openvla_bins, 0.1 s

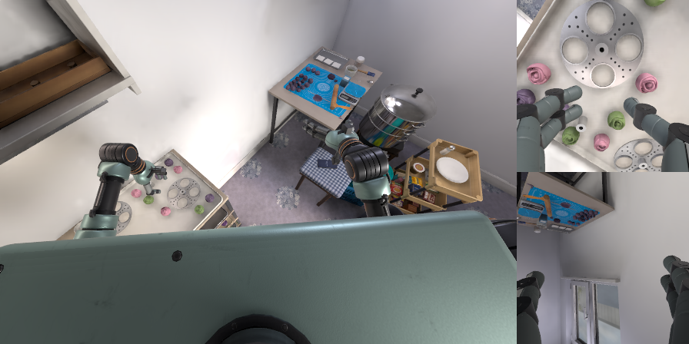R 237 -164 590, -7 -63 78, -100 7 -3, 126, tips 0 -75 146, 12 74 147, -12 74 147. L -417 50 729, 0 44 90, -2 90 -44, 45, tips 0 32 145, 12 -31 147, -12 -31 146. Base. Camera 1658, 0 -44 -90

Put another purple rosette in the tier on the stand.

128 128 128 128 128 128 255 128 128 128 128 128 128 128 128 128 118 120 136 129 127 125 92 128 128 128 128 128 128 128 128 128 128 128 128
